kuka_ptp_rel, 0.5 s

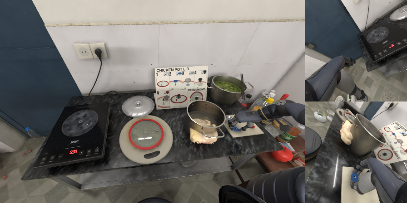R joints 97 100 -122 78 136 -61 -94, 334 -591 23, 0 0 -100, 63 78 0, 23, tips 15 28 124, 24 67 125, 6 66 125, -10 40 64, -22 39 58. L joints 58 124 -62 132 94 -43 15, 339 456 213, 0 0 -100, -100 0 0, 96, tips 15 12 123, 21 -106 124, 4 -106 125, -13 -107 122, -28 -104 102. Torso joints 613. Base. Head -18 43. Camera 129 -26 580, 70 -23 -68, -31 -95 0

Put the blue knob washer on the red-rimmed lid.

R: PTP_REL {A1 -0.03, A2 2.53, A3 7.04, A4 2.51, A5 -4.87, A6 -4.65, A7 5.33}
R: GRIP(7.2)
R: SET_thumb({thumb_x 0.2, thumb_y 1.3, thumb_z 0.0})
R: SET_index({index_x -0.4, index_y -3.3, index_z -0.5})
R: SET_middle({middle_x 0.0, middle_y -3.1, middle_z -0.5})
R: SET_ring({ring_x 0.1, ring_y -0.1, ring_z -4.3})
R: SET_little({little_x 0.5, little_y 0.4, little_z -3.8})
L: PTP_REL {A1 -0.02, A2 -0.01, A3 0.07, A4 0.05, A5 -0.05, A6 -0.04, A7 0.10}
